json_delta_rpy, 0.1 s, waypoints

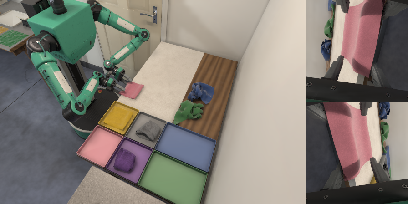R 442 -53 13, 91 12 -41, 41 0 91, 58. L 440 52 9, 91 -12 -40, -41 0 -91, 58. Base. Camera 1018 -750 1013, -26 56 -79, 90 43 0

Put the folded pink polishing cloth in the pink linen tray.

{"right": {"position": {"x": -2.3, "y": -1.1, "z": 23.4}}, "left": {"position": {"x": -2.0, "y": -0.3, "z": 23.3}}, "base": {"forward": 0.0, "left": -0.1, "turn_left": 0.0}}
